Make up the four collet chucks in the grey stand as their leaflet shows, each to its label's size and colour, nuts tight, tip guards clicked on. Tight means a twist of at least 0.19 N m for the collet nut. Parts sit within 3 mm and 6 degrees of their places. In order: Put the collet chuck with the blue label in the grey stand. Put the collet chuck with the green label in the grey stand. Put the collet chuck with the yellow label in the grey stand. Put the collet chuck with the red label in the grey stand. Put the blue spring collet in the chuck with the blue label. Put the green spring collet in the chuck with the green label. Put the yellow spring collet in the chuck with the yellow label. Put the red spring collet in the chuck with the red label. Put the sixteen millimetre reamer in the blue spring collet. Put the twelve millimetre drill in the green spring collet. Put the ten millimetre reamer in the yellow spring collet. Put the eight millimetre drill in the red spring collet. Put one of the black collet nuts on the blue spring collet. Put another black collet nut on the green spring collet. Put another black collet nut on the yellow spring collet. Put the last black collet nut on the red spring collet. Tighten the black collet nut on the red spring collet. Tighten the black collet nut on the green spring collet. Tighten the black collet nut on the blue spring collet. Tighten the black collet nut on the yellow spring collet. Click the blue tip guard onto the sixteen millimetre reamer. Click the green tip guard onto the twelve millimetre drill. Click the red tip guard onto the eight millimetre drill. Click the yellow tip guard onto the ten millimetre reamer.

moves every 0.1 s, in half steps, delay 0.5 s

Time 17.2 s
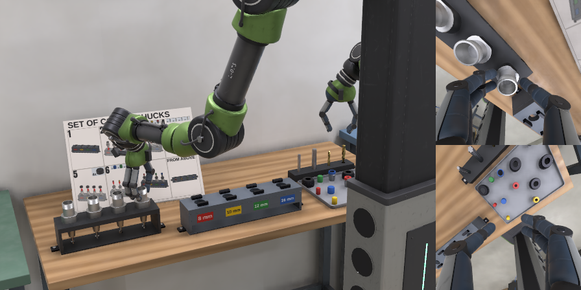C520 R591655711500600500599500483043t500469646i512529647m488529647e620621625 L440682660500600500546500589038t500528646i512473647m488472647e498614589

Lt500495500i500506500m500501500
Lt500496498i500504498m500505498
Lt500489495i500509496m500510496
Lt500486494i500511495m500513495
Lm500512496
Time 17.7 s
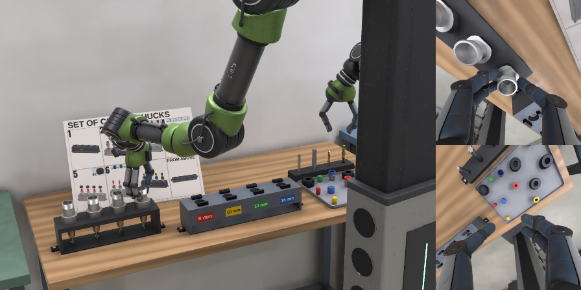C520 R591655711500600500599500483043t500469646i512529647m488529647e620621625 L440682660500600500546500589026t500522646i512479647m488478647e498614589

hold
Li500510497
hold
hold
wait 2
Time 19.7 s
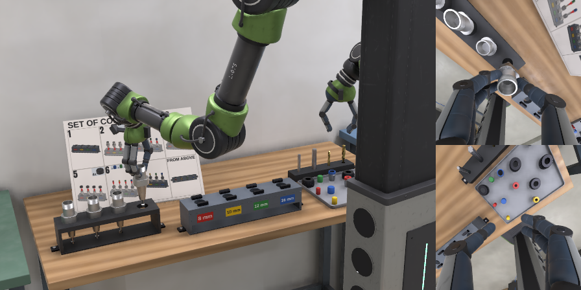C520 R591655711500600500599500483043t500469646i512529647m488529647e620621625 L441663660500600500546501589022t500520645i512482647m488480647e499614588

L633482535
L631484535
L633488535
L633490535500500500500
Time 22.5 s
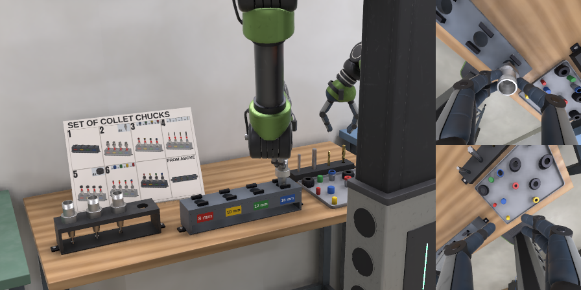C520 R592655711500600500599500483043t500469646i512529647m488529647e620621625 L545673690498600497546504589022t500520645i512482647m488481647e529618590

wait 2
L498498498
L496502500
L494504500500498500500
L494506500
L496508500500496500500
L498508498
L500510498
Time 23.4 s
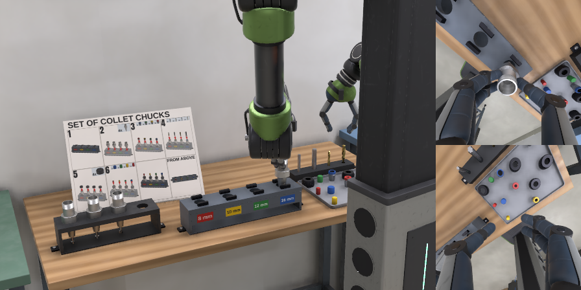C520 R592655711500600500599500483043t500469646i512529647m488529647e620621625 L545674690498600497546503589022t500520645i512482647m488481647e529618590

L500508496
L500508496
L500508498
L500510498
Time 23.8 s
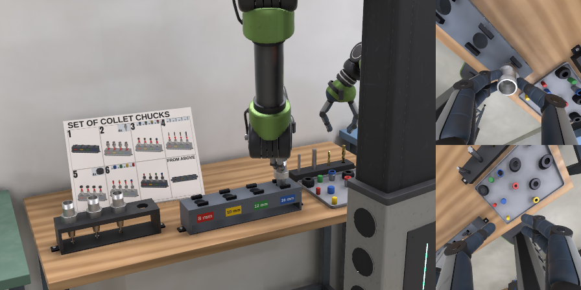C520 R592655711500600500599500483043t500469646i512529647m488529647e620621625 L544675690498600497545504589022t500520645i512482647m488481647e529618590

L500510498
L500510496
L500508496
L500508496
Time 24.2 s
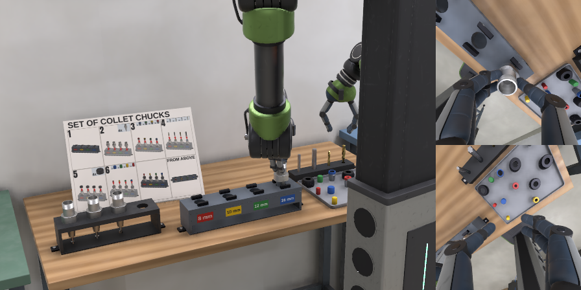C520 R592655711500600500599500483043t500469646i512529647m488529647e620621625 L544677690498600497545504589022t500520645i512482647m488481647e529618590

L500508498
L500508498
hold
hold
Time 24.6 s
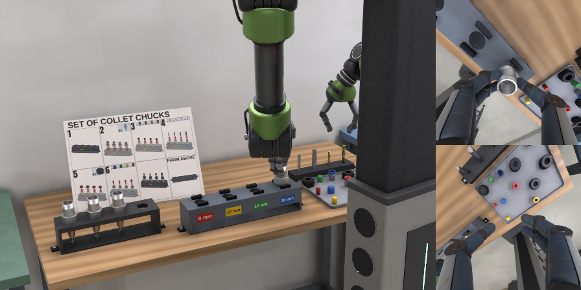C520 R592655711500600500599500483043t500469646i512529647m488529647e620621625 L544680690498600497545504589022t500520645i512482647m488481647e529618590

Li500515494m500516493
hold
hold
L498500498t500491497i500508497m500508497
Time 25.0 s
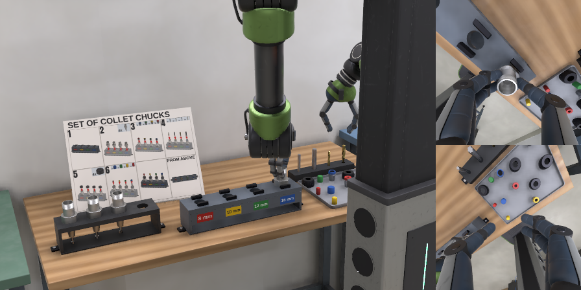C520 R592655711500600500599500483043t500469646i512529647m488529647e620621625 L544682690498600497545504589022t500520645i512482647m488481647e529618590

Lt500499500i500500501m500500501
Lt500502500i500499500m500499500
L500498496t500503500i500497500m500498500
Lt500504500i500497500m500497500
Lt500508500i500491500m500491500
hold
Lm500495499
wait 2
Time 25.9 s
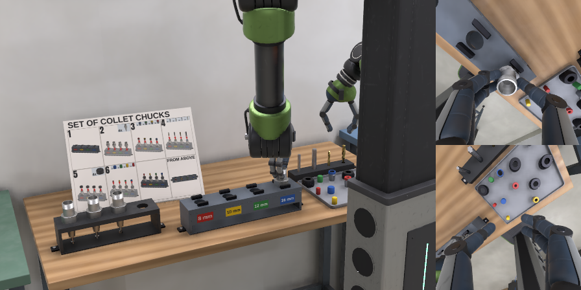C520 R592655711500600500599500483043t500469646i512529647m488529647e620621626 L544682690498600497545504589026t500522645i512480647m488478647e529618591

hold
L498498498
L498482498
L500456498502500500500
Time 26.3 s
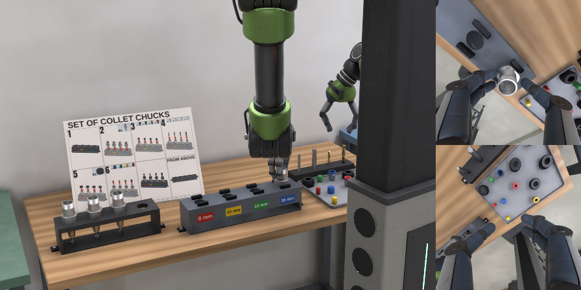C520 R592655711500600500599500483043t500469646i512529647m488529647e620621626 L544682690498600497545504589042t500530645i512471647m488471647e529618590

L490436494
L474430489502498500500
L443436479
L409448468
L383460461
L367470455
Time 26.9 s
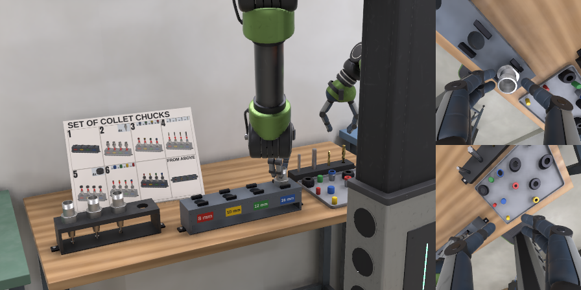C520 R592655711500600500599500483043t500469646i512529647m488529647e620621626 L544679690498600497545503589042t500530645i512471647m488471646e529618590

L361478454502500500500
L361482454
L361486454
L361488456
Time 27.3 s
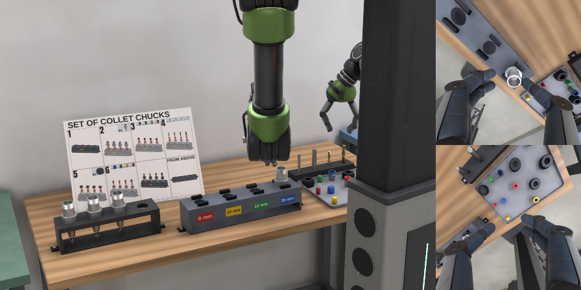C520 R592655711500600500599500483043t500469646i512529647m488529647e620621626 L537669688498600498544502590042t500530645i512471647m488471646e527619587

L359490456500500500500
L359494454
L359496454
L359496454
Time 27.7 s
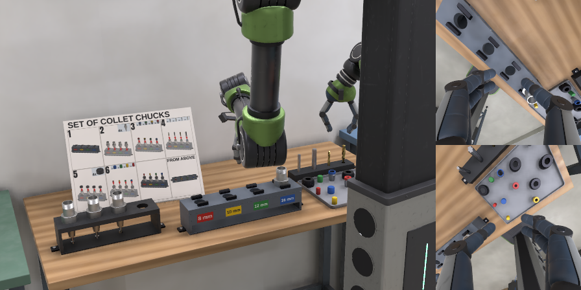C520 R592655711500600500599500483043t500469646i512529647m488529647e620621626 L515665681499600499544501590042t500530645i512471647m488471646e523620581

L359498456
L361500454502498500500
L361502454
L361504454
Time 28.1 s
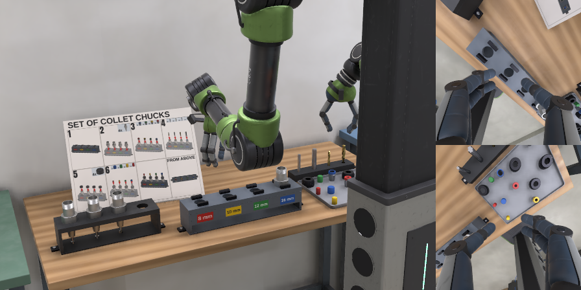C520 R592655711500600500599500483043t500469646i512529647m488529647e620621626 L492663674500600499544501590042t500530645i512471647m488471646e519620580

L359506456
L359508456
L363514456
L367520457
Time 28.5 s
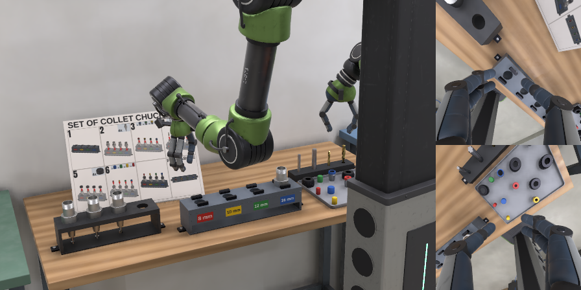C520 R592655711500600500599500483043t500469646i512529647m488529647e620621626 L469663667500600500544500590042t500530645i512471647m488471646e513619583

L387530463
L419540472
L453538481
L480526491
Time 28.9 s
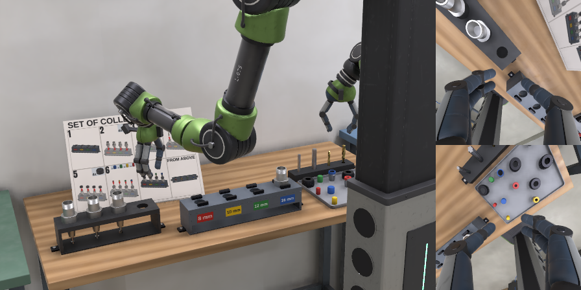C520 R591655711500600500599500483043t500469646i512529647m488529647e620621625 L447664660500600500543499590042t500530645i512471647m488471646e503616586

hold
hold
hold
hold
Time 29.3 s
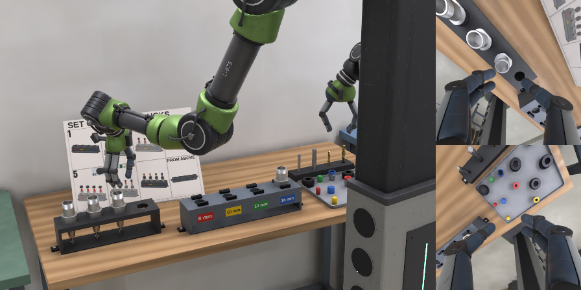C520 R591655711500600500599500483043t500469646i512529647m488529647e620621625 L427669654500600500543500590042t500530645i512471647m488471646e491611589

hold
hold
L502498500
hold
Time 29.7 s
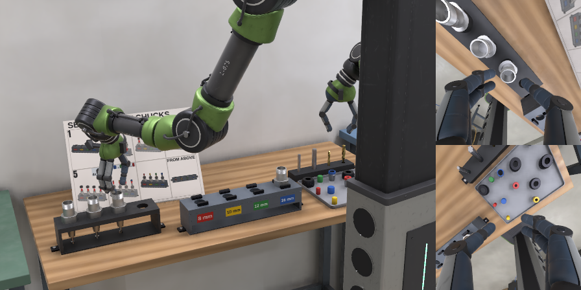C520 R591655711500600500599500483043t500469646i512529647m488529647e620621625 L424673653500600500543500590042t500530645i512471647m488471646e489610589

hold
L502518500t500499500i500502499m500501500
L502536500t500494499i500506498m500505499
L502550500t500498500i500503499m500501500
L502548500t500493499i500506499m500506499
L502534500t500502501i500498501m500499501
Lt500502501
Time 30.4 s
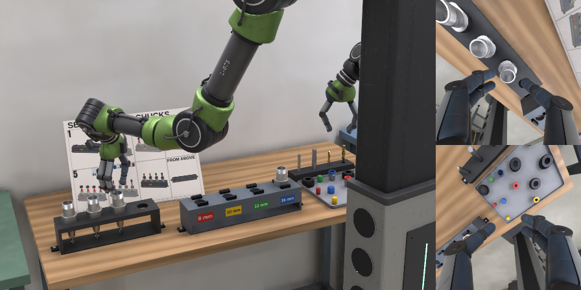C520 R591655711500600500599500483043t500469646i512529647m488529647e620621625 L424673653500600500543500590042t500530645i512471647m488471646e489610589

hold
hold
hold
Lt500495500i500505500m500505500
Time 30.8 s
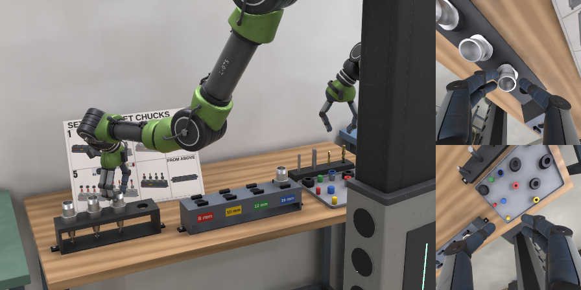C520 R591655711500600500599500483043t500469646i512529647m488529647e620621625 L424680653500600500543500590033t500525644i512476646m488475646e488610590

L502498498
Lt500495500i500505500m500505500
Lt500495500i500505500m500505500
Lt500495500i500505500m500505500
Lt500495500i500502500m500501500
Lt500497499i500503499m500503499
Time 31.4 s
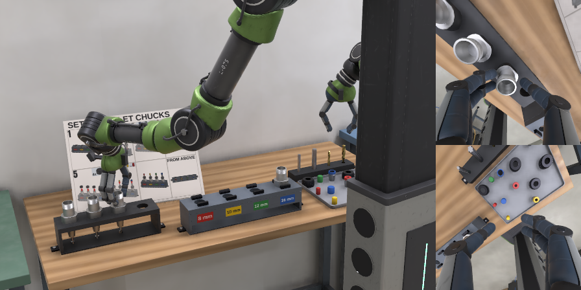C520 R591655711500600500599500483043t500469646i512529647m488529647e620621625 L424682654500600500543500590037t500527646i512474647m488473647e488609590

Lt500490496i500508497m500509497
Lt500484493i500514495m500515495
Lt500482492i500516494m500516494
Lm500516495
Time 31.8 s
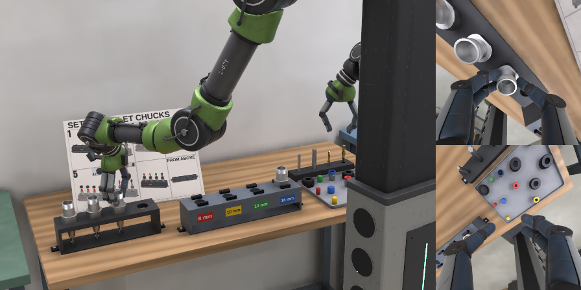C520 R591655711500600500599500483043t500469646i512529647m488529647e620621625 L424682653500600500543500590025t500521646i512479647m488478647e488609590

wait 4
L502496498
hold
hold
L502478498
L502458498
L502424500
L502398500498502500500
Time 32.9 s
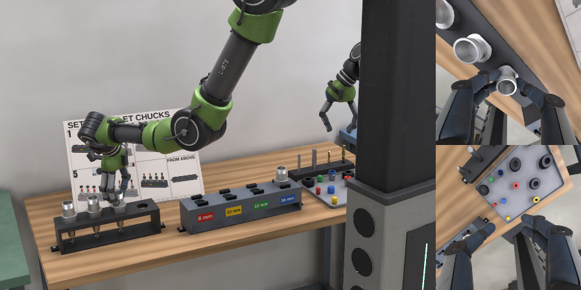C520 R591655711500600500599500483043t500469646i512529647m488529647e620621625 L425682653500600500543500590022t500519645i512480646m488479647e488609590

L506388500
L516392502
L544412509
L574430518
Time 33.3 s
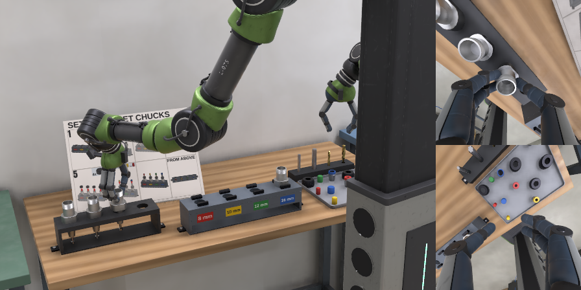C520 R591655711500600500599500483043t500469646i512529647m488529647e620621625 L425679653500600500543500590022t500519645i512480646m488479647e488610590

L607448527
L625460533
L635470534498500500500
L637478536
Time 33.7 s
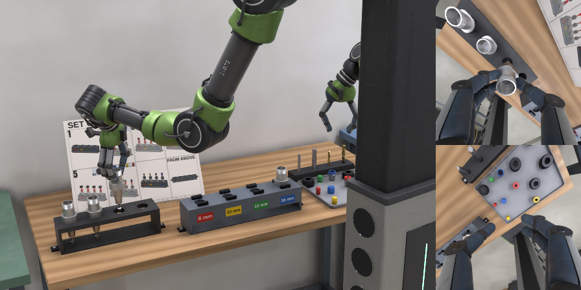C520 R591655711500600500599500483043t500469646i512529647m488529647e620621625 L426662654500600500544501590022t500519645i512480646m488479647e490610589

L639482536
L637486536
L639490536500500500500
L637492534
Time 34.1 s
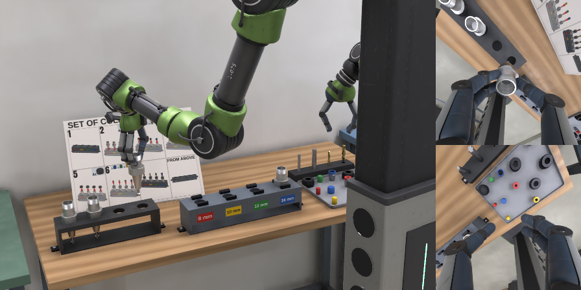C520 R591655711500600500599500483043t500469646i512529647m488529647e620621625 L442654658499600499544501590022t500519645i512480646m488479647e498614588

L639494534m500517494
L639496534
L639498536500500500500
L637500536
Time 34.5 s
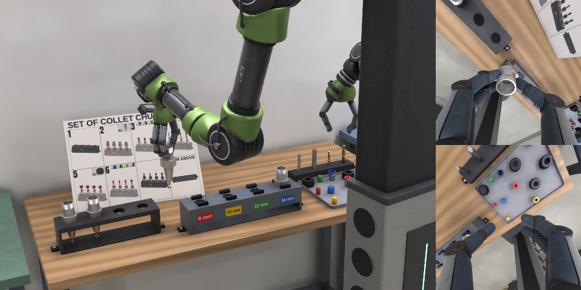C520 R591655711500600500599500483043t500469646i512529647m488529647e620621625 L464652665499600498544502590022t500519644i512480646m488479647e509617585

L637504536
L635510534
L633518535
L623526531500500500500
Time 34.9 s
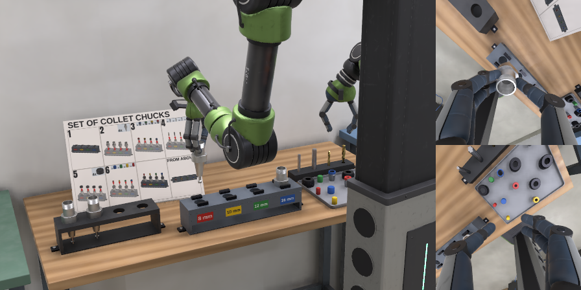C520 R592655711500600500599500483043t500469646i512529647m488529647e620621625 L486651671499600498544503590022t500519645i512480646m488479647e517619582

L597540523
L564554514
L534568507
L514576500
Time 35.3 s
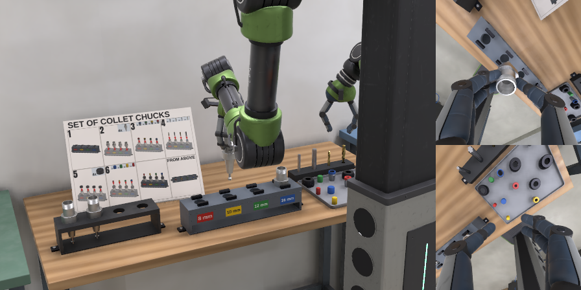C520 R592655711500600500599500483043t500469646i512529647m488529647e620621625 L508653677498600497544503590022t500519645i512480646m488479647e522620582

L504572498
L500562496
L500538498
hold
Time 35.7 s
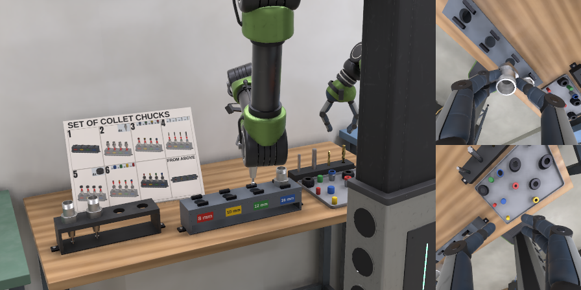C520 R592655711500600500599500483043t500469646i512529647m488529647e620621625 L523660681498600497544504590022t500519644i512480646m488479647e525620583

L500504498
hold
hold
hold
